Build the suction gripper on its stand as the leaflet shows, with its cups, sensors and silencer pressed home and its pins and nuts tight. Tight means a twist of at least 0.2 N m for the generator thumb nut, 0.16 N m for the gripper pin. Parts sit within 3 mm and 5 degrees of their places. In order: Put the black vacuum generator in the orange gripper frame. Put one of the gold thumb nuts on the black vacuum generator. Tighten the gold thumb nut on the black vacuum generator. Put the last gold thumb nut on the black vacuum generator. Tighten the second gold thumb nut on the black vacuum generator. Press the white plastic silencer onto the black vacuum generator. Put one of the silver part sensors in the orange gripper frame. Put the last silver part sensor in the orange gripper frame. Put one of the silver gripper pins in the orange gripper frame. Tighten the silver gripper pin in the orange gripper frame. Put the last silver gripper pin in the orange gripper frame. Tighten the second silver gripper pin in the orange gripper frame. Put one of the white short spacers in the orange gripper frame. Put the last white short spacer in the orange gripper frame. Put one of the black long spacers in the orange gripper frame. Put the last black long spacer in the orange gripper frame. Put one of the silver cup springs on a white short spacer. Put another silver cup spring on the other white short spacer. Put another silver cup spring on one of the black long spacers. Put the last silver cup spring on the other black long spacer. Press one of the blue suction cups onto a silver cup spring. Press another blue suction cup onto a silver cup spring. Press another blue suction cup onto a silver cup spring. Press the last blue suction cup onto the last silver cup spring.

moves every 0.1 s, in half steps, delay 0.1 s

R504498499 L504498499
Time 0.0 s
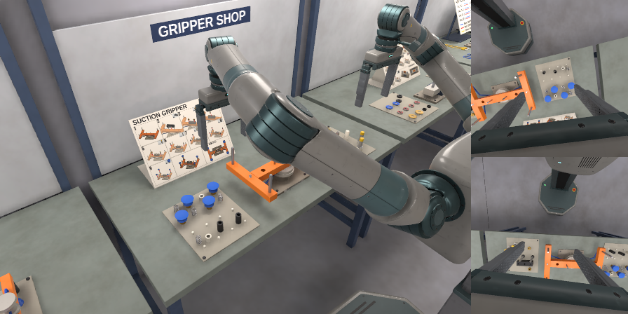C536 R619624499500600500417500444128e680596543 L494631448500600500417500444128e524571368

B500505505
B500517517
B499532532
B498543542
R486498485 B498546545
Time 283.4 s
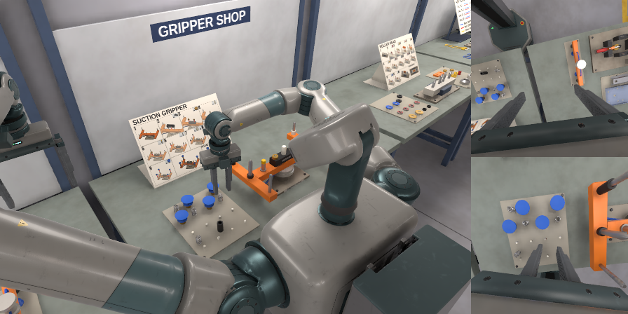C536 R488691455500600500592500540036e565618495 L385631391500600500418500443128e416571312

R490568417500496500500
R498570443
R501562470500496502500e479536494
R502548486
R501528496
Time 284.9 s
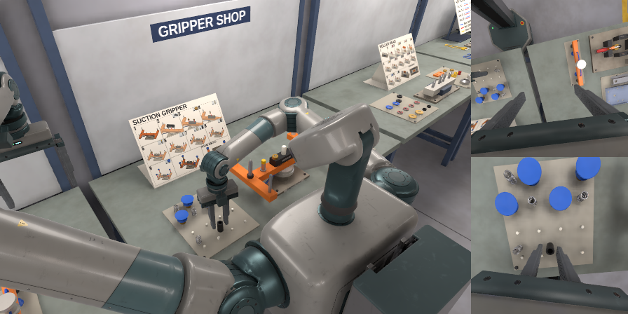C536 R486715440500600500591500543036e552632491 L385631391500600500418500443128e416571312

R502514498
hold
hold
hold
R504498501500500500464
hold
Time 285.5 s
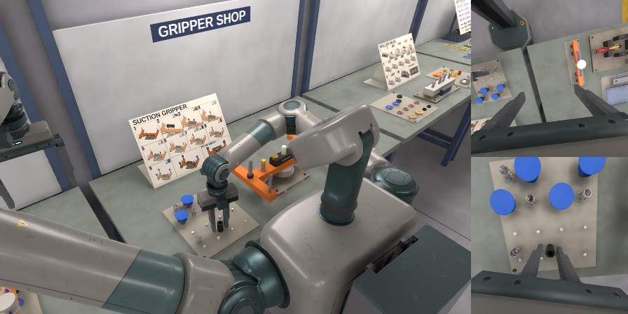C536 R486718440500600500591500542036e552635491 L385631391500600500418500443128e416571312

hold
R502498498
R502490498
R502476498
R504450501
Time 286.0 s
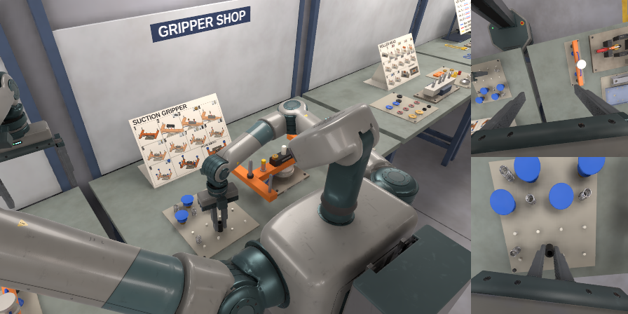C536 R486717440500600500591500542021e552635491 L385631391500600500418500443128e416571312

R508426503
R517404507
R531388510
R548384517e551424511
R563388525e569428514
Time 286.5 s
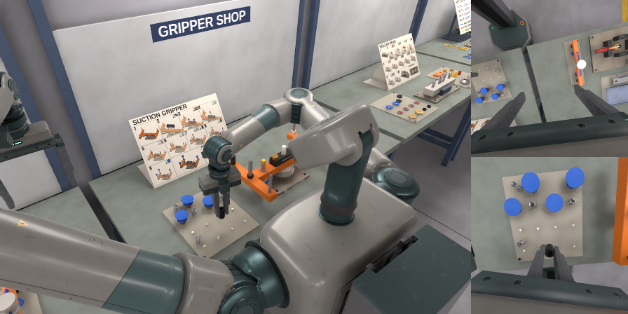C536 R490699441499600500591500542021e556624492 L385631391500600500418500443128e416571312

R575396536e584438517
R584406543e598450520
R592418551e608460519
R600430556e617470517
R606440557
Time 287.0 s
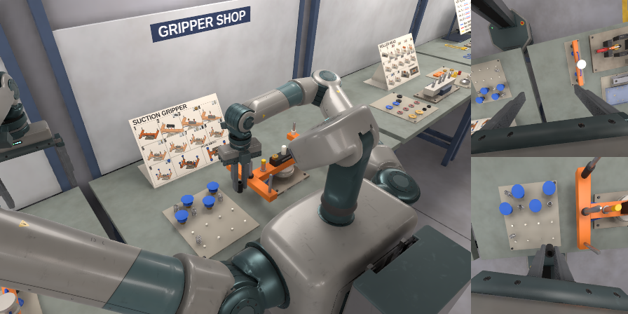C536 R507677450499600500591501542021e576610496 L385631391500600500418500443128e416571312

R608444558
R602458555
R593478549
R573500537
R546520525
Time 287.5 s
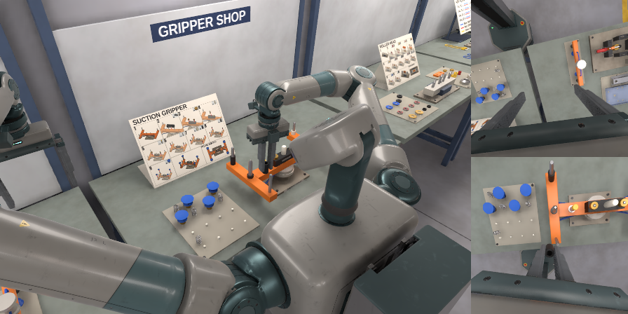C536 R530668463499600500591501542021e607609498 L385631391500600500418500443128e416571312

R522524512
R509516506
hold
hold
R502498498
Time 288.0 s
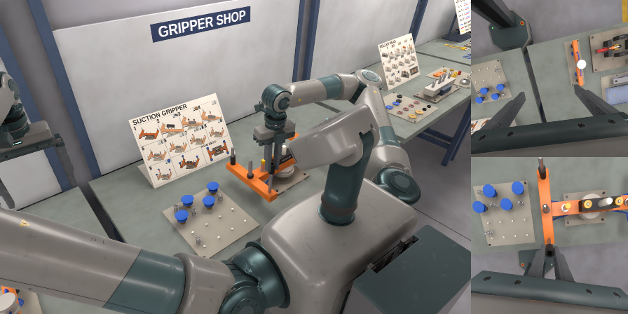C536 R532672465500600500591500542021e610612498 L385631391500600500418500443128e416571312

hold
R500500498
R500504500
R500508500
R502512498
R502514498
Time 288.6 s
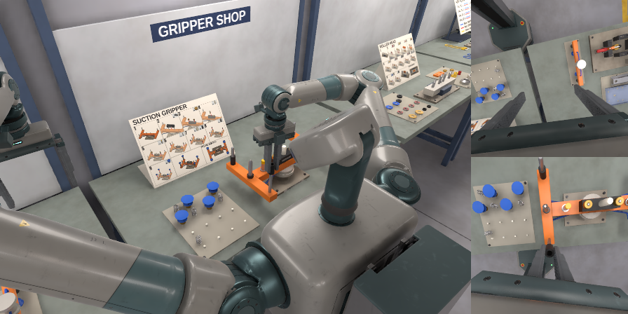C536 R532672465500600500591500542021e610612498 L385631391500600500418500443128e416571312

R503518496
R501518496
hold
hold
hold
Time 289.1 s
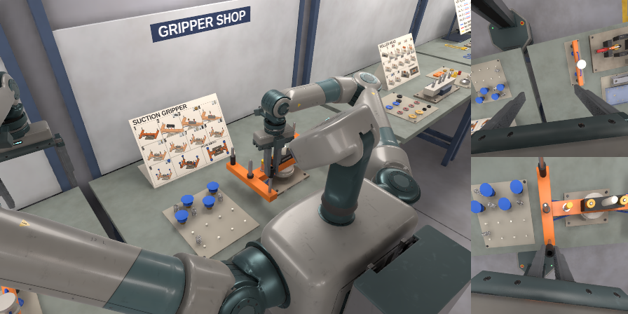C536 R532676464500600501591500542021e609614499 L385631391500600500418500443128e416571312

hold
R503514496
R503532496e499516504
R502552498e499528506
R502564498e499536506
R502568500
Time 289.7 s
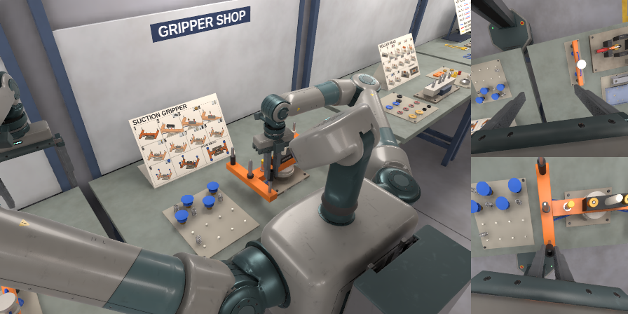C536 R532682465500600501591500542021e609618500 L385631391500600500418500443128e416571312

R502564500
R502550498
R502536498
R500518498
R502508498500500500525
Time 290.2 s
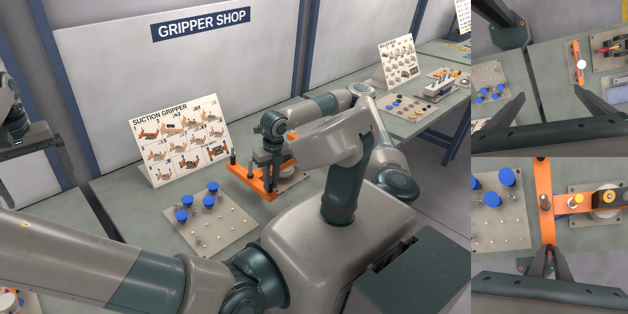C536 R532694465500600500591500543021e609624501 L385631391500600500418500443128e416571312

hold
hold
hold
R502494500
R502476500
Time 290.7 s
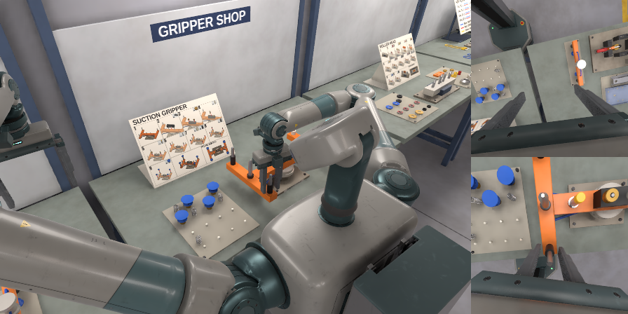C536 R532695464500600500591500543046e609625501 L385631391500600500418500443128e416571312

R502454500
R500426500
R498406500500500502503e501444492
R496390497e496434487
R489392492500500500493
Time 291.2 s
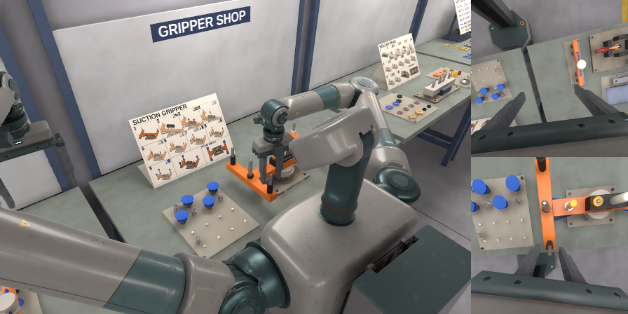C536 R531679465499600500591501542049e609615499 L385631391500600500418500443128e416571312

R462430475
R432476457500500500493
R412518446
R405540440
R405550438500500500500
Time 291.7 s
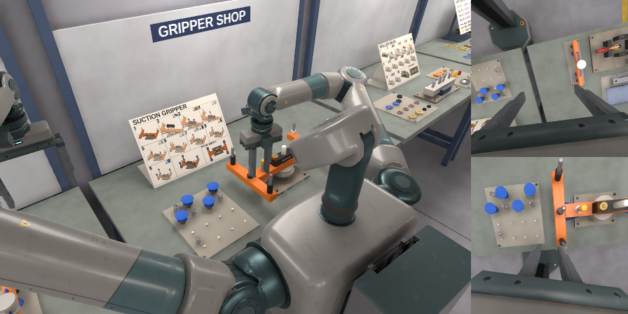C536 R519672458500600500591500542041e597609498 L385631391500600500418500443128e416571312

R408554437500500500496e375516486
R408554435
R408554435
R410552437
R409548439
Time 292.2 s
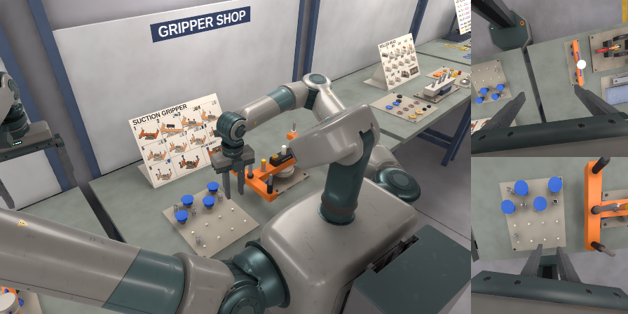C536 R498685444501600500591499542037e568613495 L385631391500600500418500443128e416571312

R407548441
R407548441500500502503
R409548443
R414550448499500504494
R432560457
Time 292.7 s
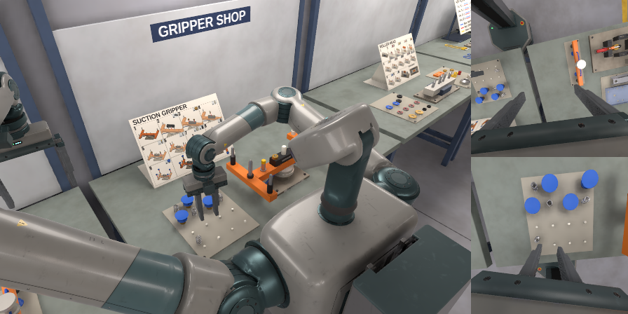C536 R476696431501600500591499542038e544620485 L385631391500600500418500443128e416571312

R457566470
R480558484
R495542493
R502522498
R502508498
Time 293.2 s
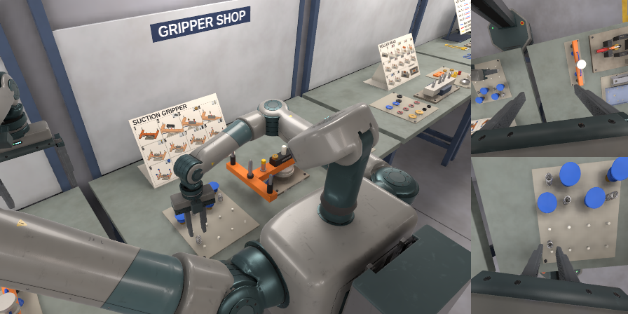C536 R469708426500600500591500542034e534628480 L385631391500600500418500443128e416570312

hold
hold
hold
R504512503
R505526505
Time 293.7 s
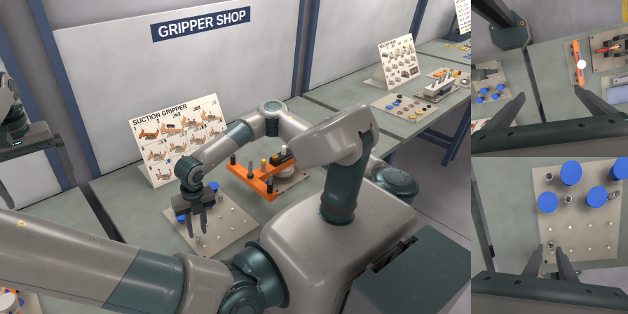C536 R468709426499600500591501542034e534629480 L385631391500600500418500443128e416571312

R503540507
R503544505e494526497
R502538502e496518497
R502528500e494514497 Le499510508
Re496512497
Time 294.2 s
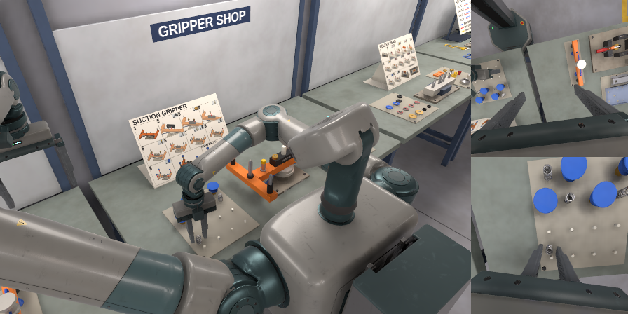C536 R469718427500600500591500542034e534634480 L385631391500600500418500443128e416570312

R502502500
hold
hold
hold
R502498498500500500466
hold
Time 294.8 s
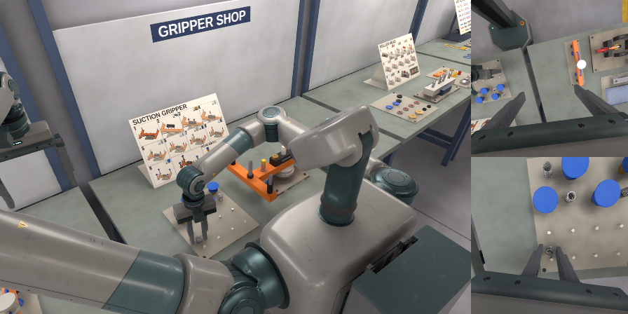C536 R469719427500600500591501542034e534635480 L385631391500600500418500443128e416571312

hold
hold
R504490501
R504476501
R501452504
R501426506
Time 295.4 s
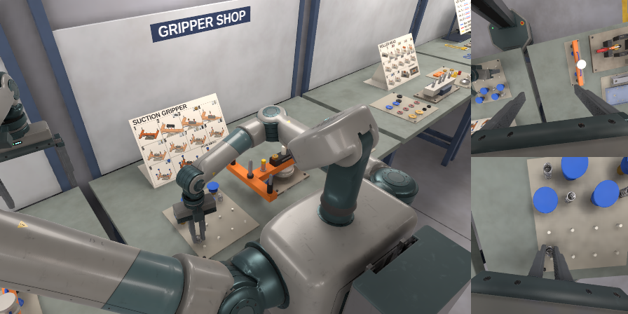C536 R469717427500600500591501542019e534634480 L385631391500600500418500443128e416571312

R504402511
R513386517
R523378529
R533376541
R545386553
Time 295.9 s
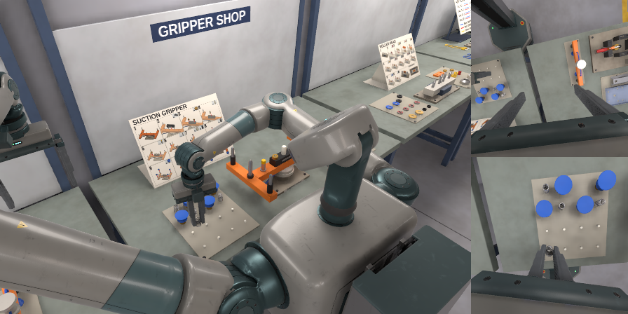C536 R470697430499600500591501542019e538621482 L385631391500600500418500443128e416571312

R555400567
R564416583
R568430595
R573444602
R577460603
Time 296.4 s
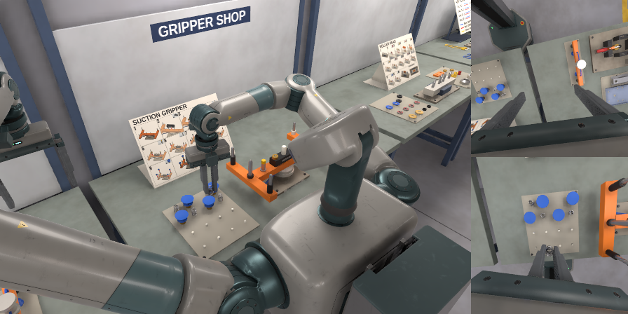C536 R482675446499600500591501542019e556610489 L385631391500600500418500443128e416571312

R581474602
R583486604
R583492606e601508526
R580494610
R578492611
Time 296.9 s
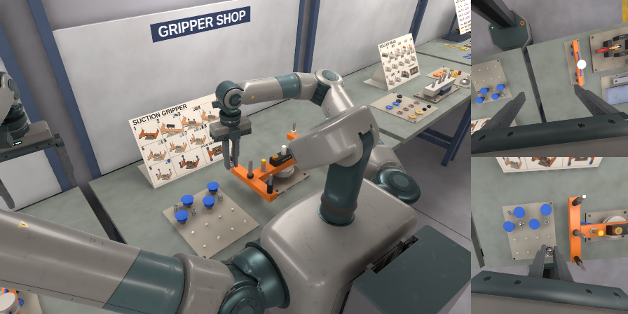C536 R499670469499600499591501542019e580610497 L385631391500600500418500443128e416571312

R580492612
R580490610502500498500
R580488608
R579490604
R581492604
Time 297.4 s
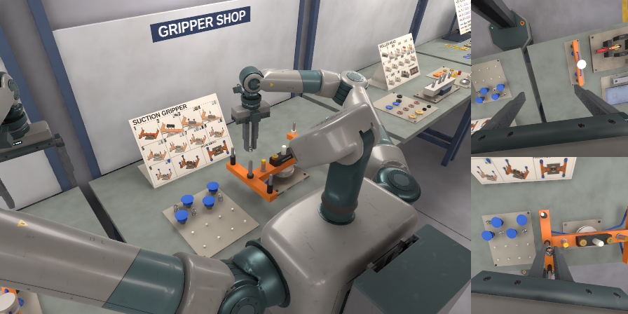C536 R516668494500600499591501543019e600613499 L385631391500600500418500443128e416571311

R583496606
R583498606e560510494
R583498606e554508493
R583496604e546508494
R583496604e538508495
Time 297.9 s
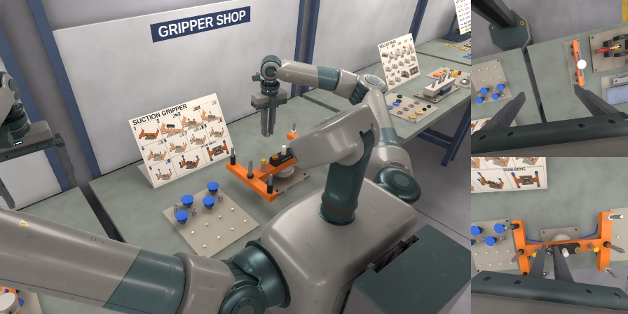C536 R536667520500600499591501542019e618616498 L385631391500600500418500443128e416571312

R582498608
R580500612
R578504611
R576512609
R574520607
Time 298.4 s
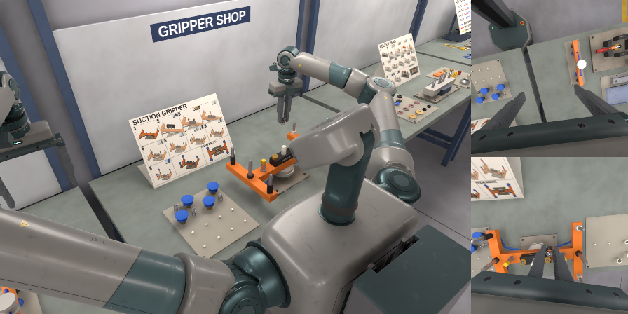C536 R553667545500600499591501542019e622618498 L385631391500600500418500443128e416571312

R568528597
R557538581
R540542560
R522542536
R509530518
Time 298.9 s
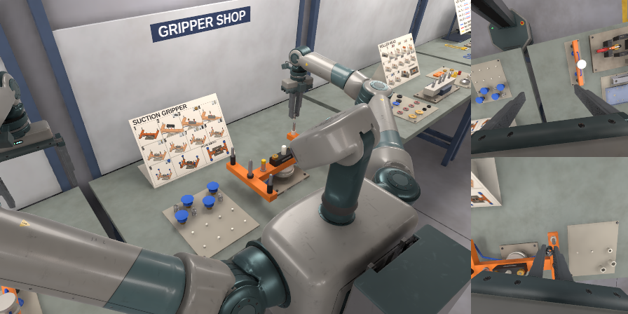C536 R566674562500600499591501542019e620621498 L385631391500600500418500443128e416571312

R503516505
hold
hold
hold
hold
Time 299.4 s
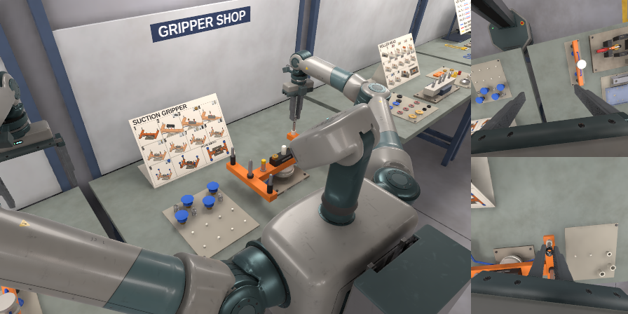C536 R567678565500600500591500542019e620623499 L385631391500600500418500443128e416571311

hold
R499498496
R499498496
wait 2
R501500496
R503500496
R503504496
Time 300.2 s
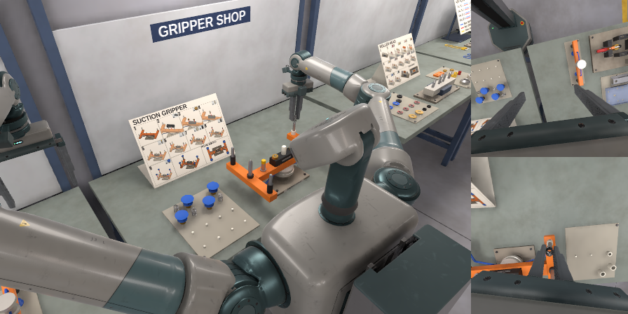C536 R567679565500600500591500542019e620623499 L385631391500600500418500443128e416571312

R503506496
R503512496
R503514496
hold
R500504498
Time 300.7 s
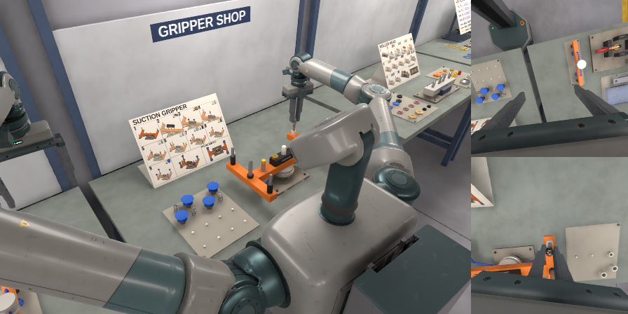C536 R567681564500600500591500542019e621624499 L385631391500600500418500443128e416571312

hold
hold
hold
R500510498
R500524498
R503536496
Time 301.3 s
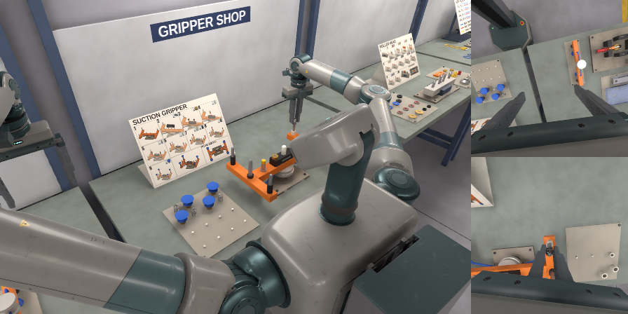C536 R567682564500600500591500542019e621625499 L385631391500600500418500443128e416571312

R503538496
R502532498
R502524498
R502514498
R502504498500500500525
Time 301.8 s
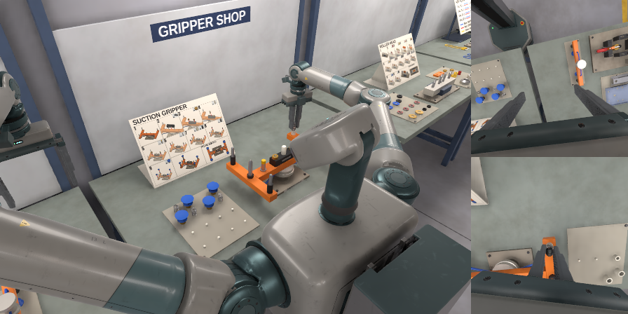C536 R567690564500600500591500542019e622629499 L385631391500600500418500443128e416571312

hold
hold
hold
R500494498
R498476498
R497452495500498500500
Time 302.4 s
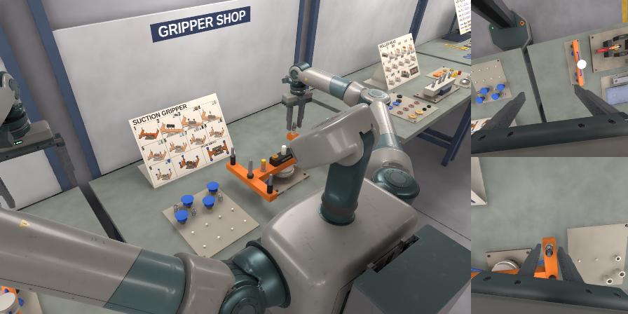C536 R567690565500600500591500542044e622629499 L385631391500600500418500443128e416571312

R490422490500490500500e484460497
R477406482500480500503
R452412459500474500500
R428432436500472500494
R413454419500472500500
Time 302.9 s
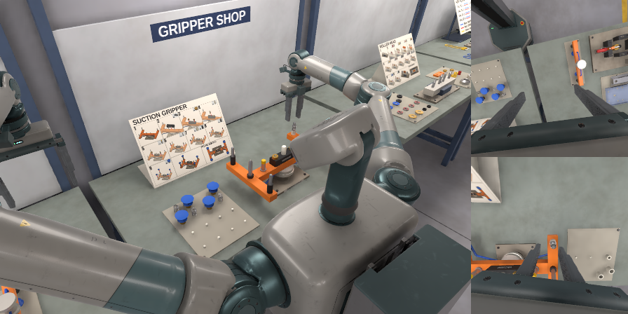C536 R562674560500600500585500553047e619620499 L385631391500600500418500443128e416571312

R406470412500472500500
R402482409500472500500
R400490411498472500500
R398498413498472502500
R395506414498472502500
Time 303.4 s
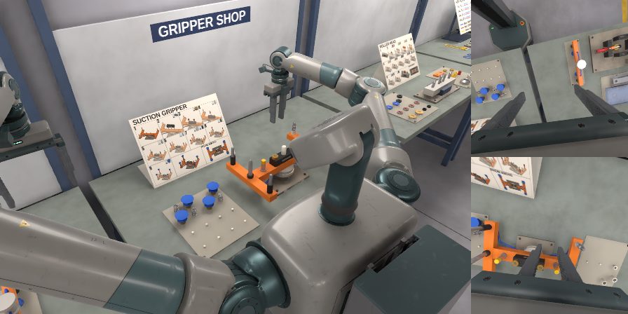C536 R542669543500600501573499568041e613618499 L385631391500600500418500443128e416571312

R397508415500472502503e434496505
R401510415500472500497e431494502
R405506418500472500500
R405506418498472502500
R403506416498472502500
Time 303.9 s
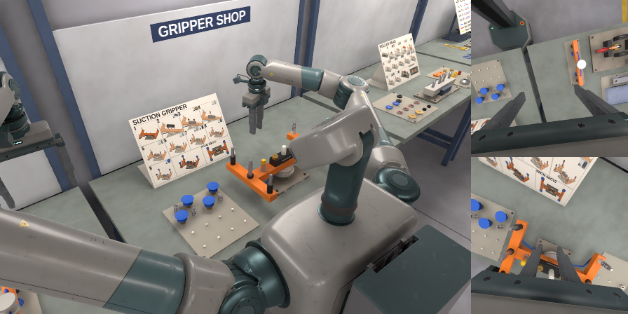C536 R519670525500600501556499583038e599617500 L385631391500600500418500443128e416571312

R400508411498472502500
R398508411500472500500
R398508413500472500497
R402506413500472502507
R408504412500472502500
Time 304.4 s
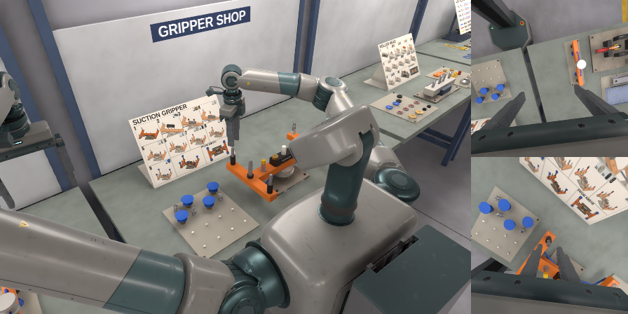C536 R496672506501600500537500593035e580617498 L385631391500600500418500443128e416571312

R410502411500472502500
R408502412500472502500
R401508415500472502500
R397516417500472500500
R399528417500472500500
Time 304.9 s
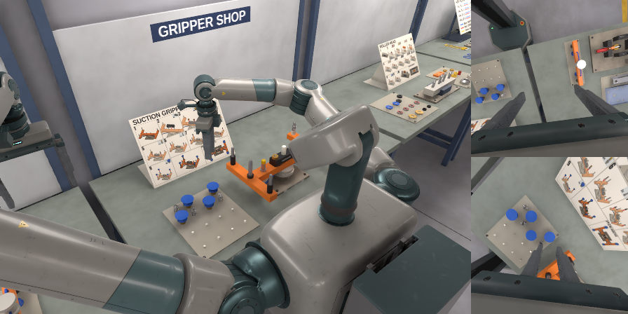C536 R472674485500600500514500599035e554618490 L385631391500600500418500443128e416571312

R405540418500472502500
R412556423500472502500
R417570428500472502500
R427586440500472502500
R441598453502474502500
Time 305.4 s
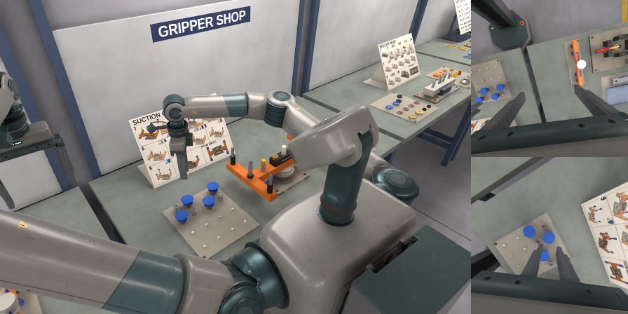C536 R451686468501600499492501600035e533625479 L385631391500600500418500443128e416571312

R461600469502474502500
R477594482502472502500
R491574492500472502500
R499552496500474502500
R502526498500482502500
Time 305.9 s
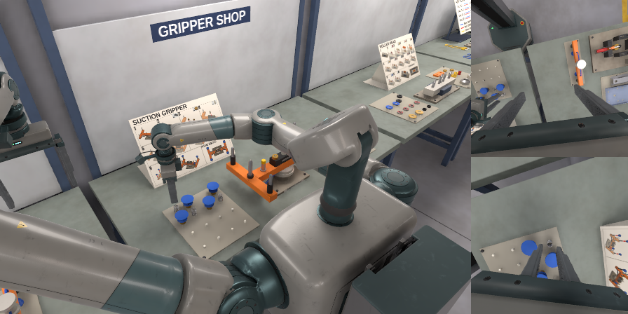C536 R443706463501600500471501596035e527636475 L385631391500600500418500443128e416571312

hold
hold
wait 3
R504498501
R506498501
hold
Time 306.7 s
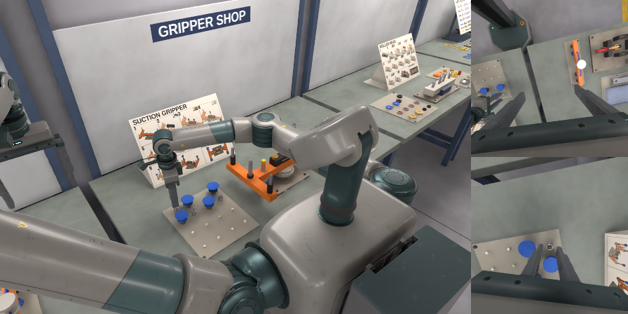C536 R443709463500600500466500594035e528637475 L385631391500600500418500443128e416571312

hold
hold
R506510501
R506522503
R504538503
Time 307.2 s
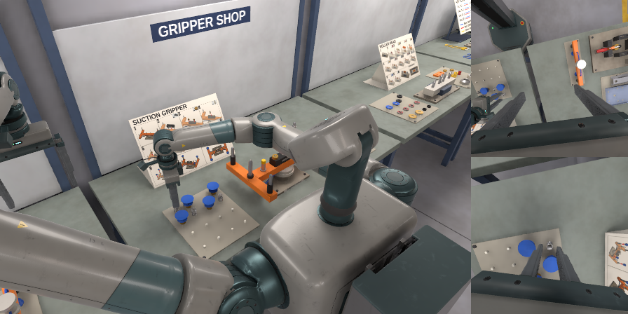C536 R444710463500600500466500594035e528638475 L385631391500600500418500443128e416571312

R500544500
R500540498
R500528500
R502514500
R502506500
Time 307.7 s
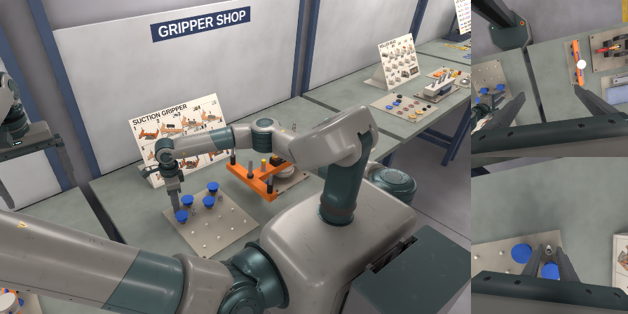C536 R443718463500600500466500594035e528643475 L385631391500600500418500443128e416571312

hold
hold
R502498498500500500465
hold
hold
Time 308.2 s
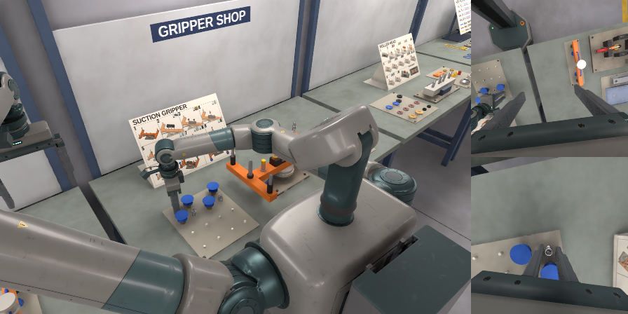C536 R443719463500600500466500594019e528643475 L385631391500600500418500443128e416571312

hold
R504494501
R506480501
R506462499
R506436499
R509414497
